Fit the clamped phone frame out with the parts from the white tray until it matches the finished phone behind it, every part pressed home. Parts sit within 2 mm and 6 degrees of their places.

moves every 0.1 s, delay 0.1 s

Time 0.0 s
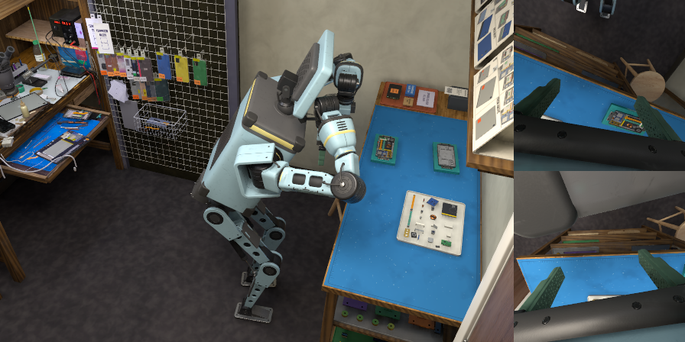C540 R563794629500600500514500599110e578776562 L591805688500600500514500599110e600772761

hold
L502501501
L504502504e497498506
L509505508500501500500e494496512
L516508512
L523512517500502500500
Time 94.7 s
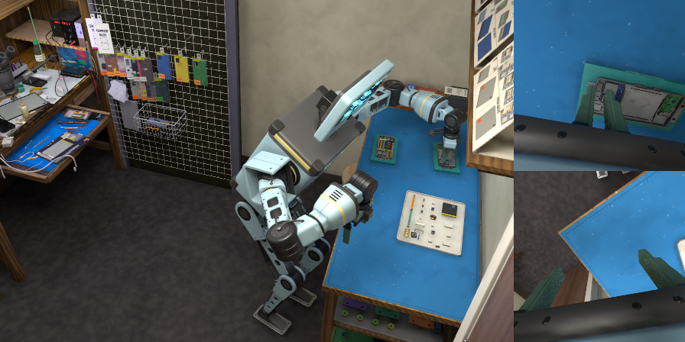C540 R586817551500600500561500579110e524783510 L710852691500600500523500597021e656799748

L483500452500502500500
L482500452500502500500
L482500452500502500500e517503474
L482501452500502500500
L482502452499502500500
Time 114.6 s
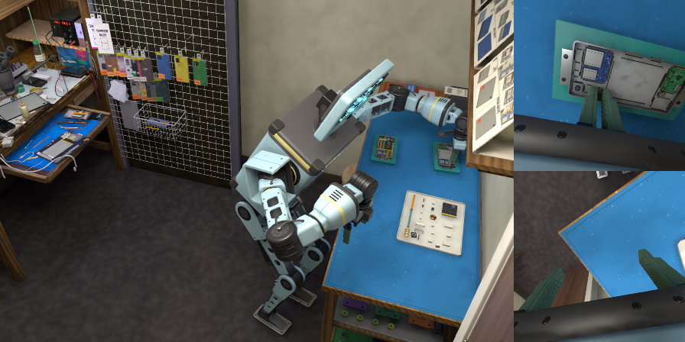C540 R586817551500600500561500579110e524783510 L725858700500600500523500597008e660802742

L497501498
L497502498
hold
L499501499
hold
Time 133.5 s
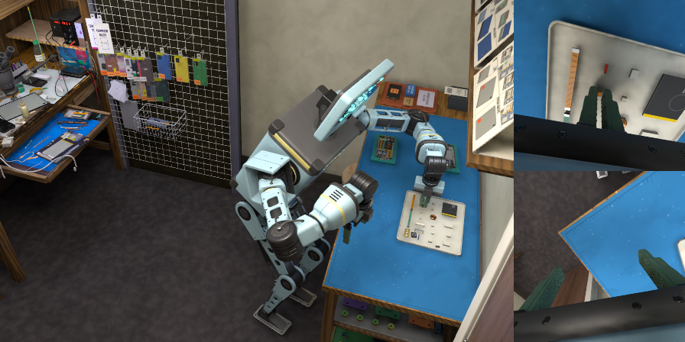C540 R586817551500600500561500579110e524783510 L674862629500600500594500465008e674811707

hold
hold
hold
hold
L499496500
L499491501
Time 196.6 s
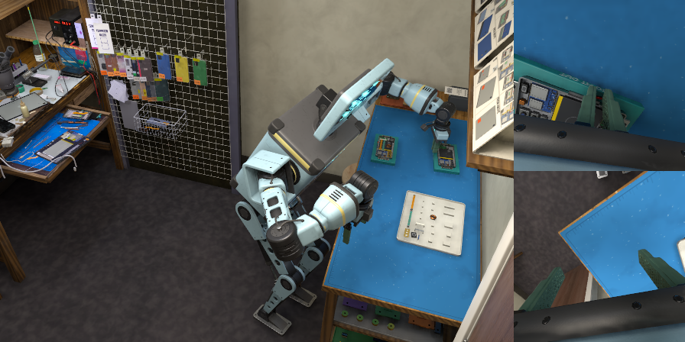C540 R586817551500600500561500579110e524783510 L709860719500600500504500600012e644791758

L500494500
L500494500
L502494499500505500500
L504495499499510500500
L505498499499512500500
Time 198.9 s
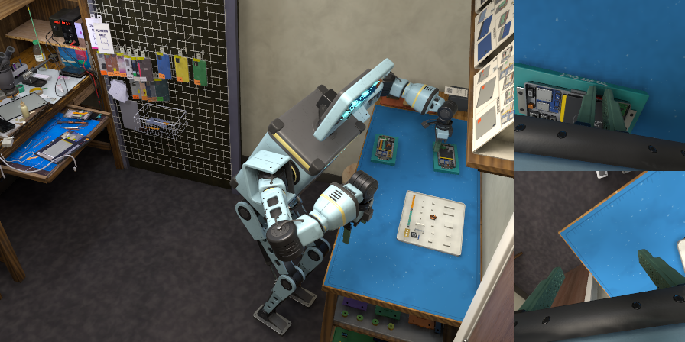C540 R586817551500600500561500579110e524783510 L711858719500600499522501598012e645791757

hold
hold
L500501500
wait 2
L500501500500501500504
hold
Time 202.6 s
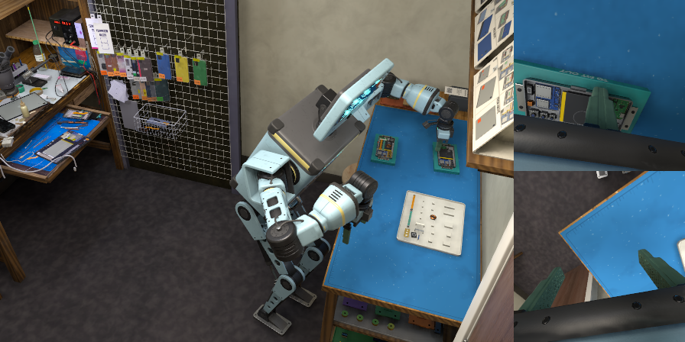C540 R586817551500600500561500579110e524783510 L712858719501600499522500597000e646792757

hold
hold
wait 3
L500500500
L500498500
L500497500502500499500
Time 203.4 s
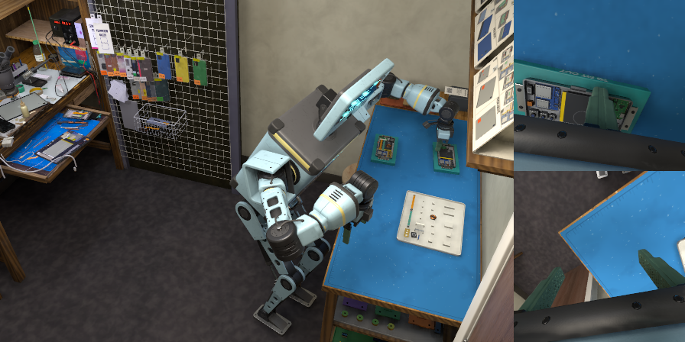C540 R586817551500600500561500579110e524783510 L712858719500600500522500597000e646792757

L501496502507500498500
L502497504511500498500
L502499504512500497500
L501500503509500498500
L501501502504500499500
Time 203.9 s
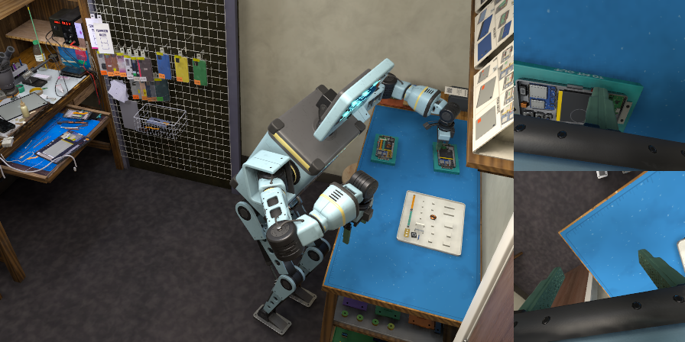C540 R586817551500600500561500579110e524783510 L713857720503599513522487597000e647794755

L500502501
L499503501
L499502500
hold
L500501500
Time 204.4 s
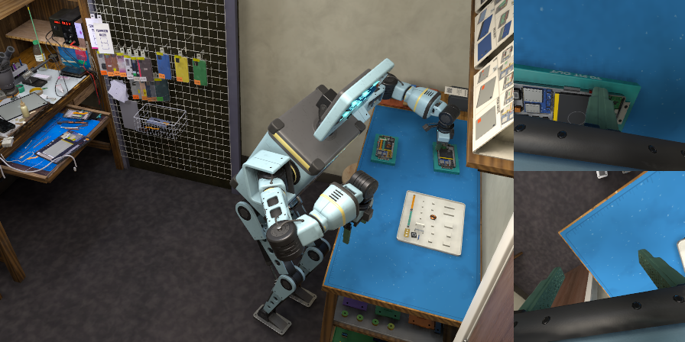C540 R586817551500600500561500579110e524783510 L713858721504599517522483596000e648794755

L500502499
L499502499
L499503499
L500503500
hold
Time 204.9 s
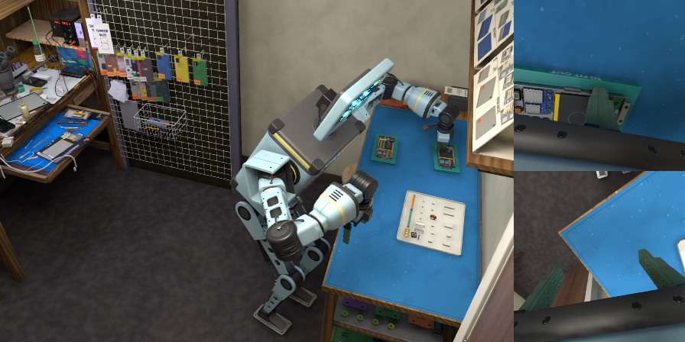C540 R586817551500600500561500579110e524783510 L713858721504599517522483596000e648794755

L501504500
L501505500
L500505500
L500506500
hold
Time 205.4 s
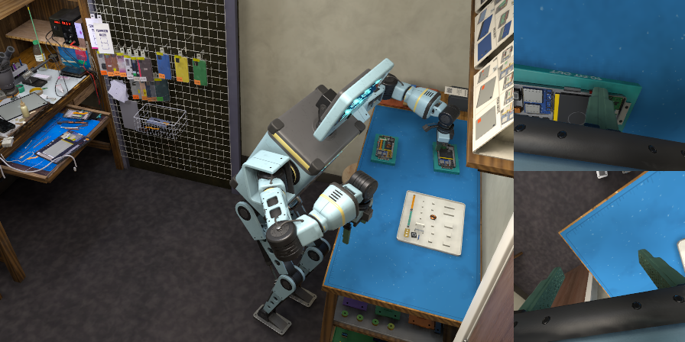C540 R586817551500600500561500579110e524783510 L713858721504599516522483596000e648794755

L500501500
hold
hold
L500501500
hold
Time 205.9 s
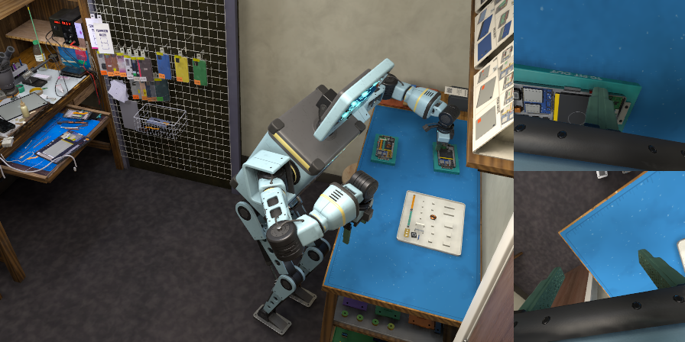C540 R586817551500600500561500579110e524783510 L713858721504599517522483596000e648794755

hold
L500498500
L500493500
L500486498
L498481494500501500514
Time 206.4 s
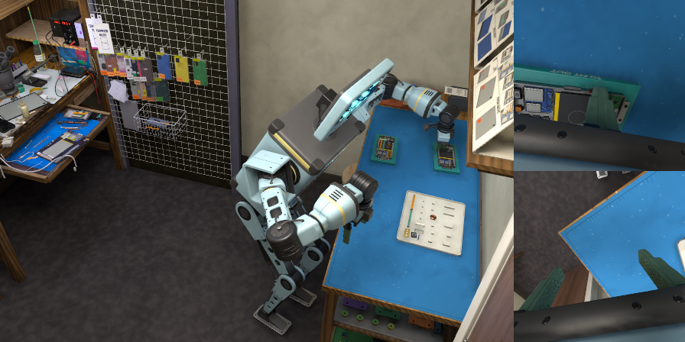C540 R586817551500600500561500579110e524783510 L713857721504599517522483596000e648794755

L493485483500504501513
L489492471500509501500
L487498465499513501500
L487500464499515502500
L486500465499516502500
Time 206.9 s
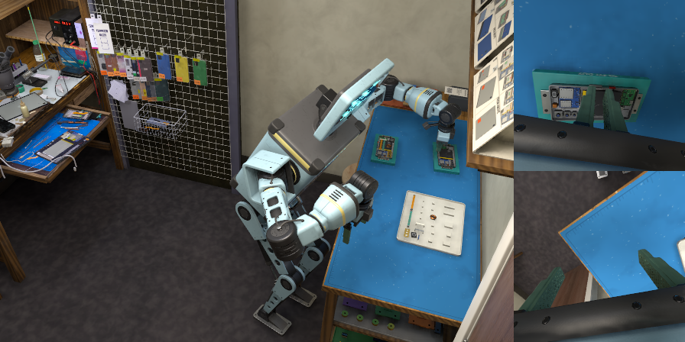C540 R586817551500600500561500579110e524783510 L709851710505599515534484593013e650796754

L486501464499517502500
L485501464499517502500
L485502464499516502500
L484503464499516502500
L484503463499517502500
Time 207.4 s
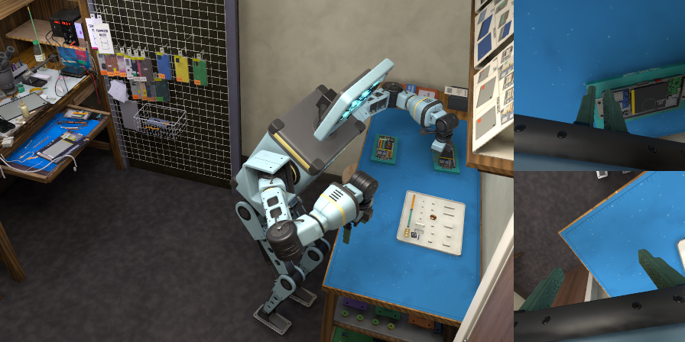C540 R586817551500600500561500579110e524783510 L701851690506599512561487579013e655802747

L485502463499517502500
L486501463499516502500e513512479
L486500463499516501500
L486500463499516501500
L485502464499517502500
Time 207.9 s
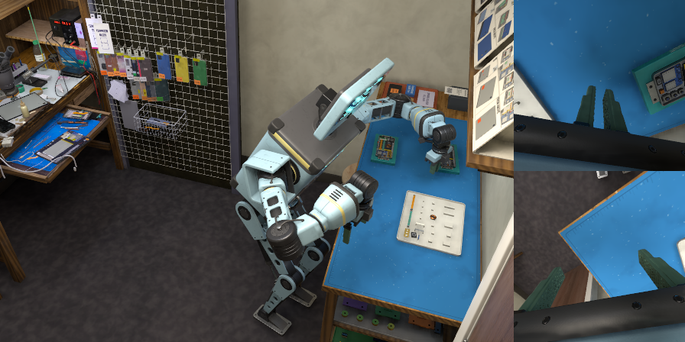C540 R586817551500600500561500579110e524782510 L694852670506599509582490556013e663810736

L486502464499517502500
L486502464499516502500e512505473
L485501464499516502500
L486500463499516502500e512497472
L487500463499516502500
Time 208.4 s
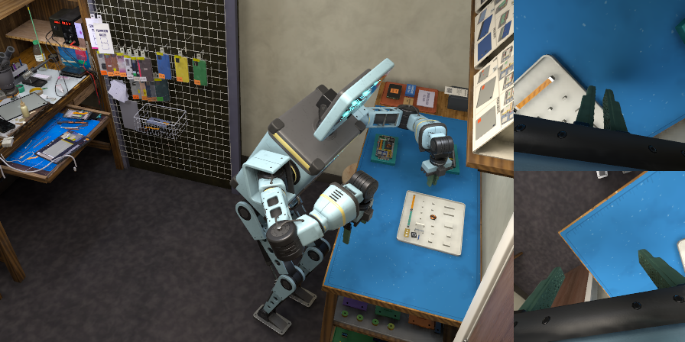C540 R586817551500600500561500579110e524783510 L686853651505600505596494529013e669815721

L486500463499517502500e509497469
L484500464499517502500e508494471
L484500465499516501500
L484502466499516502500
L485501465498516502500
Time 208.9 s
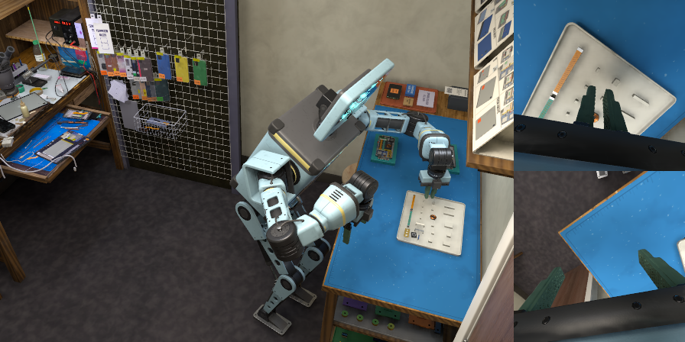C540 R586817551500600500561500579110e524783510 L678853631503600503600497498013e674813705

L485499464498516502500e503495468
L483499464499517501500e502488467
L483499464499516501500
L484500462499510501500
L485503462
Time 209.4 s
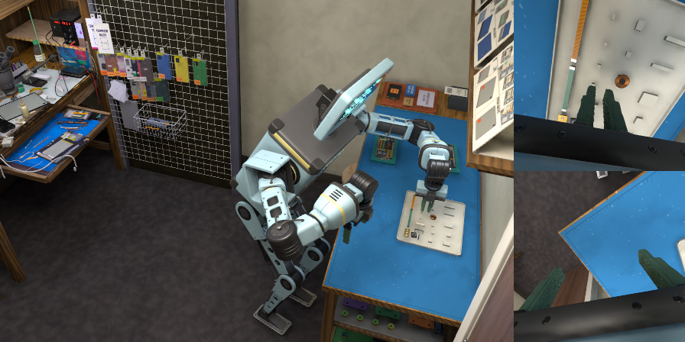C540 R586817551500600500561500579110e524782510 L670852611500600500595500468013e675811687

L484503462
L482505465
L484506467e491500468
L487508470
L492512479
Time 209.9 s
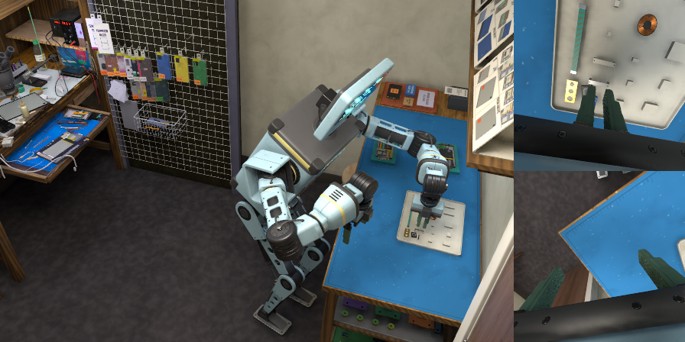C540 R586817551500600500561500579110e524782510 L661855592500600501594500465013e671813667

L496516489
L499513496
L500507499
L500504501
L500503501
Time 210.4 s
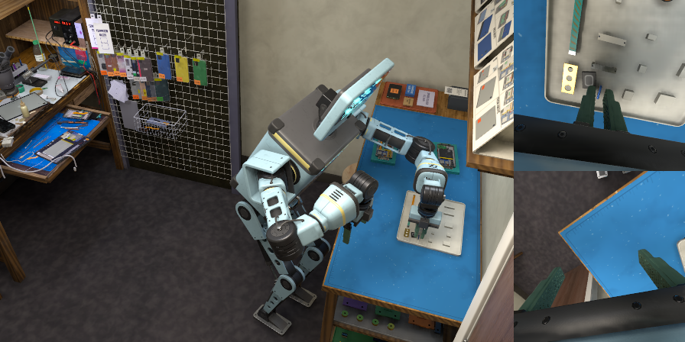C540 R586817551500600500561500579110e524782510 L659861586500600500594500465013e669815662

hold
hold
hold
L500500500500501500497
hold
L500500500500500500497
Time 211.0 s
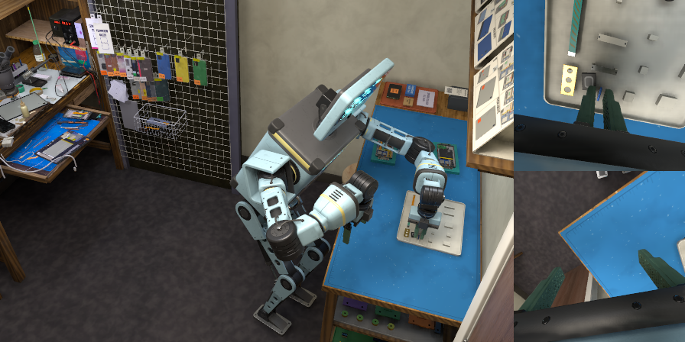C540 R586817551500600500561500579110e524782510 L659862586500600500594500465010e669816662

hold
L500500500500500500497
hold
hold
hold
L500496500
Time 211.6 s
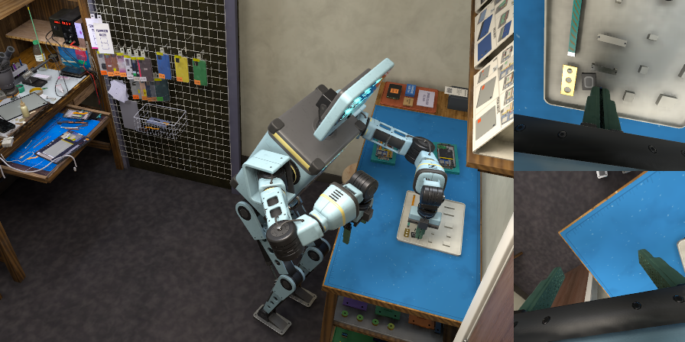C540 R586817551500600500561500579110e524782510 L659862586500600500594500465002e669816662

L500491500500500500506
L501482502
L503476506
L508480520500499500500
L514489535
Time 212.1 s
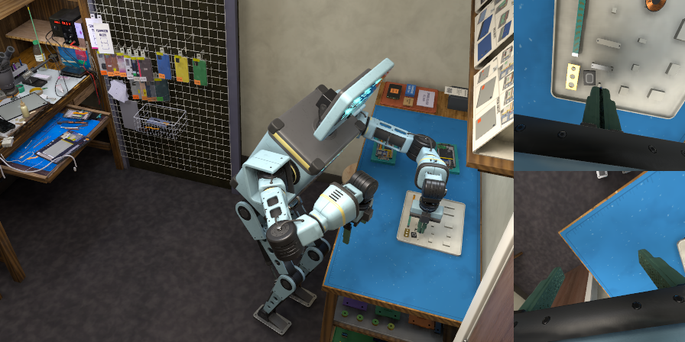C540 R586817551500600500561500579110e524782510 L660853588500600500594500465003e670813663

L518497545500499501500e513497544
L519499547500498500500
L519501547501498500500
L520502546501498500500
L522501546
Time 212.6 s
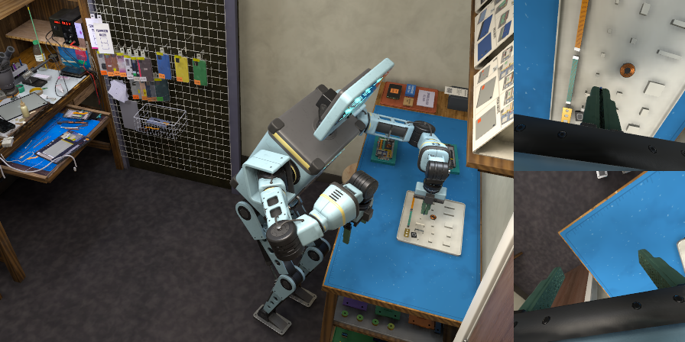C540 R586817551500600500561500579110e524782510 L669852612500600500595500468003e675811685

L522500546500499500500
L521500547500498500500
L520500547
L520500546501498500500
L519500547e489490543
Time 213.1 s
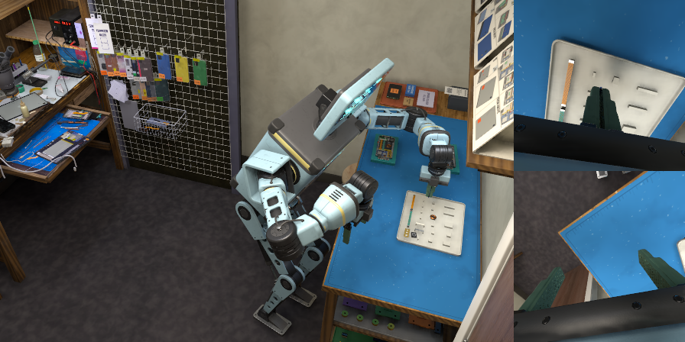C540 R586817551500600500561500579110e524782510 L680852637500600500596499470003e673810711

L519500547500498500500
L520500547
L520500546500498500500
L519500546
L519499546501498500500
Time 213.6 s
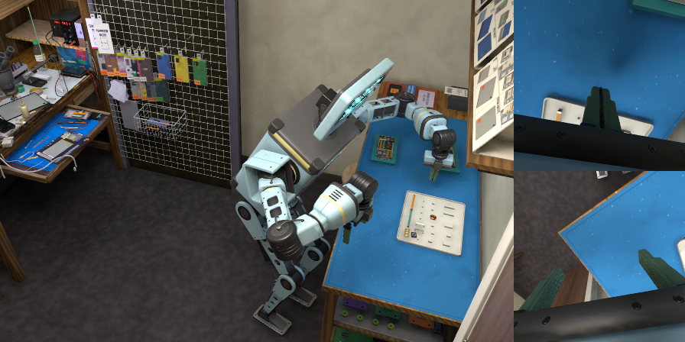C540 R586817551500600500561500579110e524782510 L691852663500600500597500474003e665805733

L520500547
L522500547500498500500
L523500547
L523500546500498500500
L523499544
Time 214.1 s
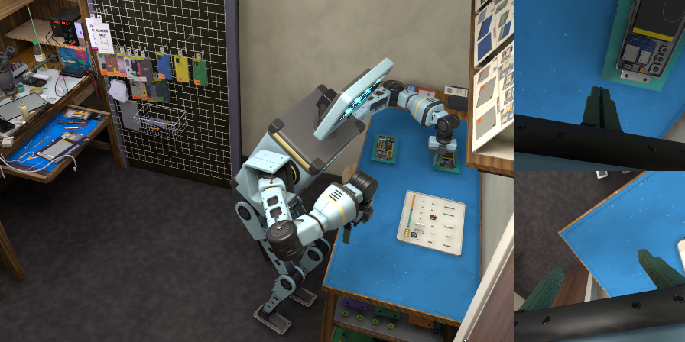C540 R586817551500600500561500579110e524782510 L702852688500600500597500477003e655799748

L520500544
L516502541
L512507534
L509512525
L506512513
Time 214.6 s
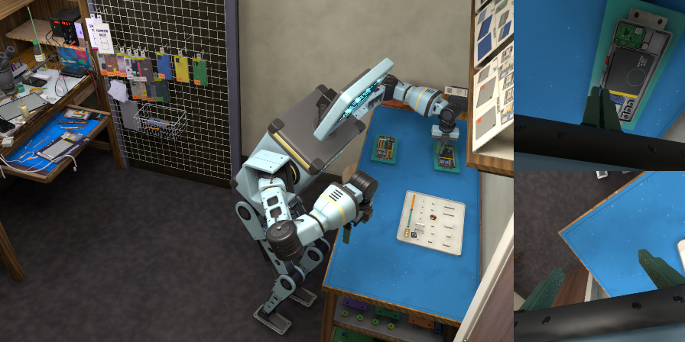C540 R586817551500600500561500579110e524782510 L711854709500600500597500478003e649795754

L502509504
L500506500
L499504500
hold
hold
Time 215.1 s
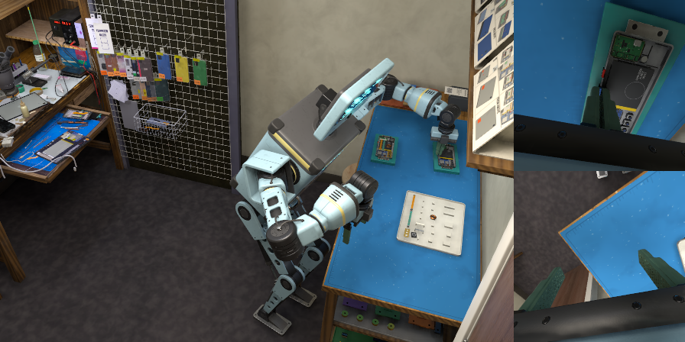C540 R586817551500600500561500579110e524782510 L711858711500600500597500478003e648795755

hold
hold
L500500501
L500501501
L500501501
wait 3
L500501501
hold
L499501500
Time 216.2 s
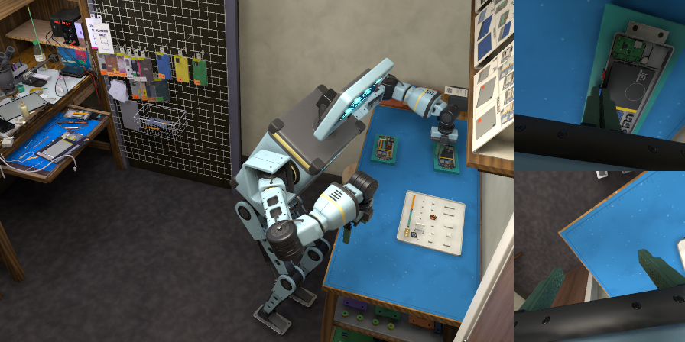C540 R586817551500600500561500579110e524782510 L711858712500600500597500477003e648795755

L499501500
hold
hold
L500500500
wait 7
L501500500
hold
L500501500
